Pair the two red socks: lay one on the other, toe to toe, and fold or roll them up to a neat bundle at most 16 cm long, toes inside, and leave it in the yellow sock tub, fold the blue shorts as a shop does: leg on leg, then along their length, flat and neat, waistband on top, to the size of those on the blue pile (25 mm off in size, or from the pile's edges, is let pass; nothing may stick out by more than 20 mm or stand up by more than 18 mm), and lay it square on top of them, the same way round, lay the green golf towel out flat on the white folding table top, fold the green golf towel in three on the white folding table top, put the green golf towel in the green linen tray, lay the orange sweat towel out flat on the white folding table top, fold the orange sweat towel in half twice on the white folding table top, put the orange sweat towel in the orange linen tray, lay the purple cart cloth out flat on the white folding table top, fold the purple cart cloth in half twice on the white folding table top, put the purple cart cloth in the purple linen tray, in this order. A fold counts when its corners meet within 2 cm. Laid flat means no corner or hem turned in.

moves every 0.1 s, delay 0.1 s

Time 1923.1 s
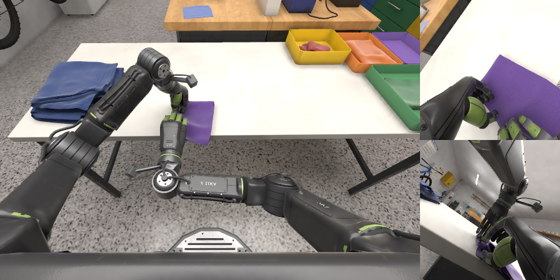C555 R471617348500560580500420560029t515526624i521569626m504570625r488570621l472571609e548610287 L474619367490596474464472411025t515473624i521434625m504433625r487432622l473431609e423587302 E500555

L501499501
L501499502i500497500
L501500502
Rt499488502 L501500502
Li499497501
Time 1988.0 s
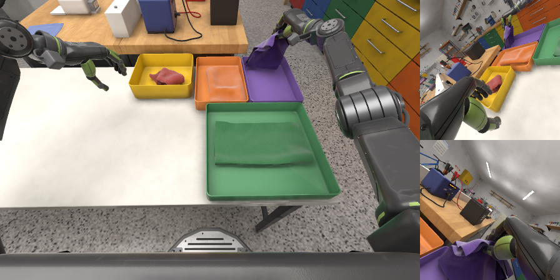C555 R566579432476576561472434570000t515537626i523551626m504551626r488547622l472549609e580563312 L430581365512598517443521421054t515488624i521419625m504419625r487419622l473416609e387577278 E500555

hold
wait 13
R501500497
R503502497501501500500
R504505496
R504505495500501500500
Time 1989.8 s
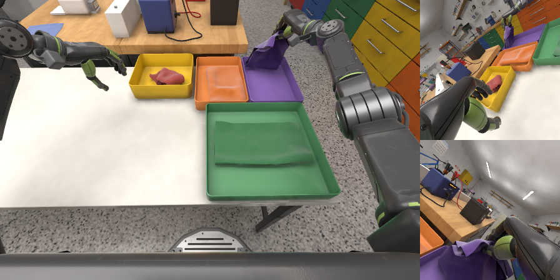C555 R566580432476575561472434570000t515537626i523551626m504551626r488547622l472549609e581564312 L430581365512598517443521421054t515488624i521419625m504419625r487419622l473416609e387577278 E500555

R503506494500502500500
R501505492500503500500e512510492
R500506490499503500500e515510491
R499504489499503500500
R499506489499503500500
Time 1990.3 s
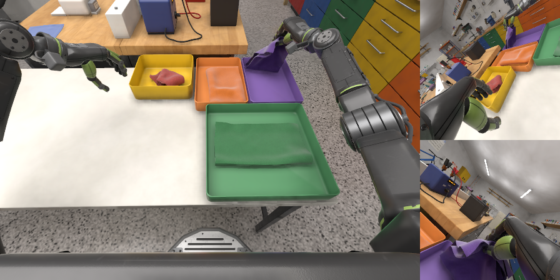C555 R568584429479576562475435571000t515537626i523551626m504551626r488547622l472549609e586570308 L430582365512598517443521421054t515488624i521419625m504419625r487419622l473416609e386577278 E500555

R499504489499503500500
R498505489499503500500
R498505490499503500500
R498504490498503500500
R498505490498503500500e507504494
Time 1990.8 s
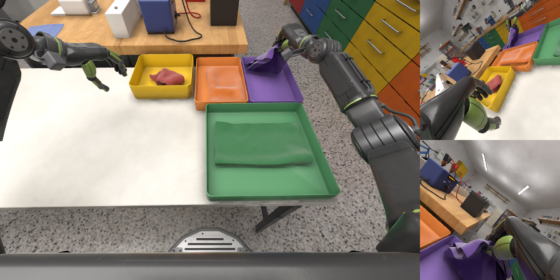C555 R567588424483577561479436574000t515537626i523551626m504551626r488547622l472549609e594575302 L430582365512598517442521421054t515488624i521419625m504419625r487419622l473416609e386577278 E500555

R498504491499503500500e505505495
R498504491499503500500e503507495
R498505490498503500500
R499505491498503500500
R499505491498503499500
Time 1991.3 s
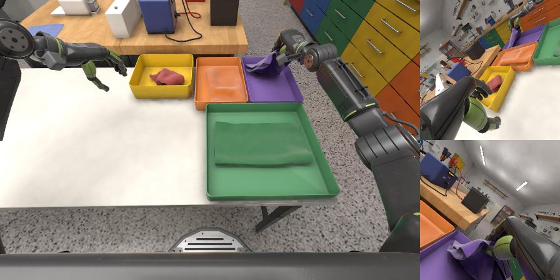C555 R566591420487579560483439577000t515537626i523551626m504551626r488547622l472549609e596578300 L430582365512598517442521421054t515488624i521419625m504419625r487419622l473416609e386577278 E500555

R499504491499503499500
R498505491499503500500
R499506491498503500500
R498505491498503500500
R499505492498503500500
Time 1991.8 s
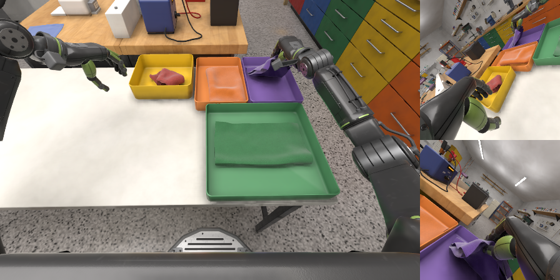C555 R565595415491581558487441580000t515537626i523551626m504551626r488547622l472549609e597583297 L430582365512598517442521421054t515488624i521419625m504419625r487419622l473416609e387577278 E500555

R499506492498502500500
R499506491498502499500
R499506491498503499500
R499506492498502500500
R499506493498502500500
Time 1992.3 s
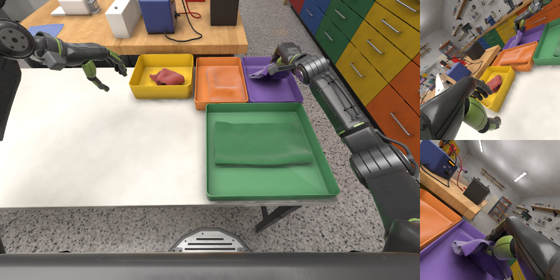C555 R565599411494583555491444583000t515537626i523551626m504551626r488547622l472549609e596587294 L430582365512598517442521421054t515488624i521419625m504419625r487419622l473416609e387577278 E500555

R500505493498502500500
R499506493498502500500
R500504494498502500500
R500503495
R500502496
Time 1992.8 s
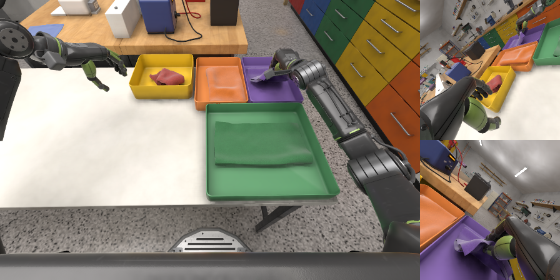C555 R564602408496585552494447585000t515537626i523551626m504551626r488547622l472549609e596590293 L430582365512598517443521421054t515488624i521419625m504419625r487419622l473416609e387577278 E500555

hold
hold
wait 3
R500499500
hold
hold
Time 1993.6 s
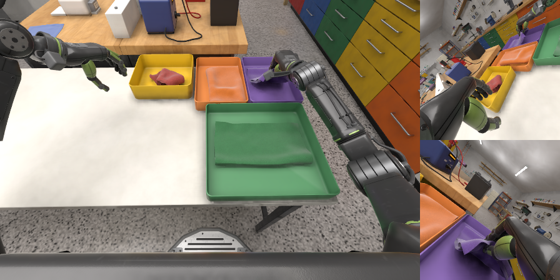C555 R564603407496585552495448585000t515537626i523551626m504551626r488547622l472549609e596591292 L430582365512598517442521421054t515488624i521419625m504419625r487419622l473416609e387577279 E500555

R501499499
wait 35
R500500498499500500500
R500501497
R500502496499501499500
R500504495
R500504494498500500500
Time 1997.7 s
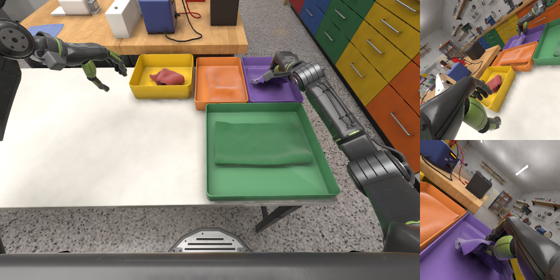C555 R564604406497586551495449586000t515537626i523551626m504551626r488547622l472549609e596591292 L430582365512598517442521421054t515488624i521419625m504419625r487419622l473416609e387577278 E500555

R501504494
R500504494498501500500
R500505494498501500500
R499505494498501500500
R500505494498501500500
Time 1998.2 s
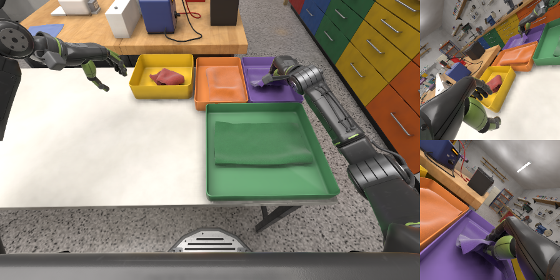C555 R564607404498588548495452588000t515537626i523551626m504551626r488547622l472549609e597592291 L430582365512598517443521421054t515488624i521419625m504419625r487419622l473416609e387577279 E500555

R500504494498500500500
R501505494498500500500
R500505494498501500500
R499505494498501500500
R499504494498501500500
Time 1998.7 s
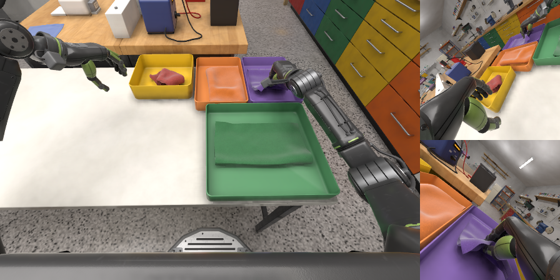C555 R564611400499590544497456590000t515537626i523551626m504551626r488547622l472549609e597594289 L430582365512598517443521421054t515488624i521419625m504419625r487419622l473416609e387577279 E500555

R500503495
R501502496499500500500
R501501497499500500500
hold
hold
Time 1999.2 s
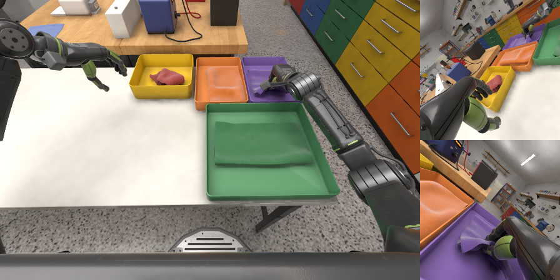C555 R564613399499591542497458591000t515537626i523551626m504551626r488547622l472549609e597594288 L430582365512598517443521421054t515488624i521419625m504419625r487419622l473416609e387577279 E500555

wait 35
R500500498499500500500
R500501497
R500501497499500500500
R500501497499500500500
R500501497498500500500
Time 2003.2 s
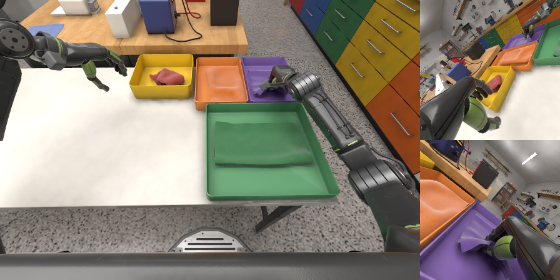C555 R563613398499591541497459591000t515537626i523551626m504551626r488547622l472549609e597594288 L430582365512598517443521421054t515488624i521419625m504419625r487419622l473416609e387577279 E500555

R501501496
hold
hold
hold
R500500498498500500500t502520493i497490496r500501500
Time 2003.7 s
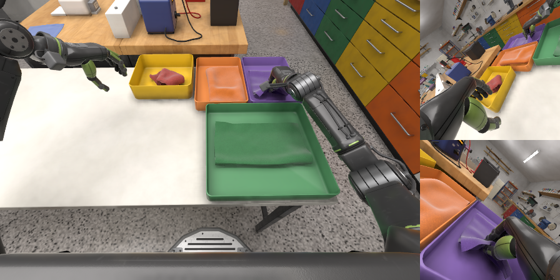C555 R563614397499592539497461592000t515537626i523551626m504551626r488547622l472549609e598594288 L430582365512598517443521421054t515488624i521419625m504419625r487419622l473416609e387577279 E500555

R501501497497500500500t501513495i498495498m500498498r500504500l500503500
R501501496497500500500t500501498i499506500m500507499r500506499l500510500
R501500496497500500500t501497499i499505499m500510500r500511500l500514501
Rt501497499i500511500m500510500r500510500l500510500
R501499499499500500500t501499499i500512499m500504500r500507501l501504499
